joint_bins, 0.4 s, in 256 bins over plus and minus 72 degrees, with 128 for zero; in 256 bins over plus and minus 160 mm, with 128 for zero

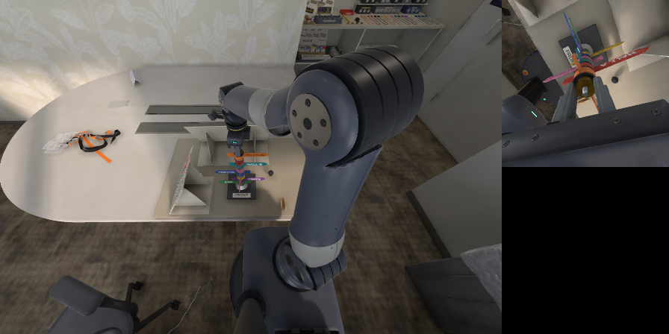R joints -29 23 90 0 65 125, 424 201 322, 2 1 -100, 99 -10 2, 27. Torso joints 545. Base. Head 0 56. Camera 12 154 818, 56 0 -83, 0 -100 0

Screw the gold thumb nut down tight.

128 129 127 128 129 174 57 128 128 128 128 128 128
